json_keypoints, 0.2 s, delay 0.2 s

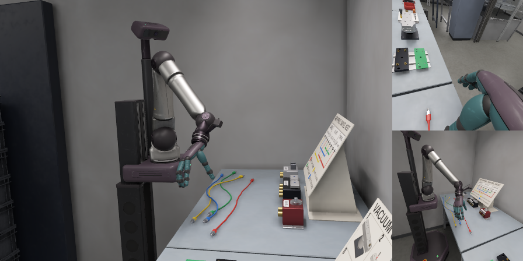R 311 -384 179, 30 -25 -92, -64 -76 0, 96, tips 15 -12 123, 21 106 124, 4 106 125, -13 107 122, -28 104 102. Base. Camera 602 -1560 510, -24 96 -13, 97 23 -5
{"arm": {"points": [275.7, -353.9, 289.3, 348.8, -339.5, 178.7, 274.0, -428.1, 178.6], "thumb": [15.0, -12.1, 123.1], "index": [21.1, 105.7, 124.2], "middle": [4.0, 106.3, 125.3], "ring": [-12.5, 106.7, 121.6], "little": [-28.1, 104.4, 102.2]}, "base": [0.0, 0.0, 0.000]}

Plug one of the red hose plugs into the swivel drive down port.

{"arm": {"points": [275.7, -354.2, 282.0, 348.8, -339.9, 171.5, 274.0, -428.6, 171.4], "thumb": [14.9, -12.0, 123.1], "index": [21.1, 105.6, 124.3], "middle": [3.9, 106.3, 125.3]}}
